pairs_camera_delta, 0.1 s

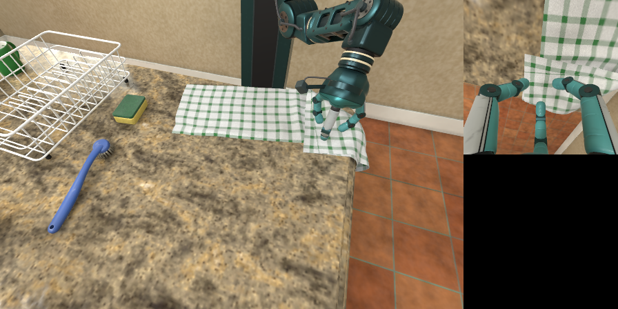R 240 -68 598, 3 61 79, 52 -69 51, 46, tips 0 -31 153, 27 16 152, -27 16 152. Camera 498, -4 -61 -79

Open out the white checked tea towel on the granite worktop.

position x=+1 y=+1 z=+0 rotation rx=-0.1 ry=+0.1 rz=-0.1 grip=+1 thumb thumb_x=+0 thumb_y=+0 thumb_z=+0 index index_x=+0 index_y=+0 index_z=+0 middle middle_x=-1 middle_y=+0 middle_z=+0
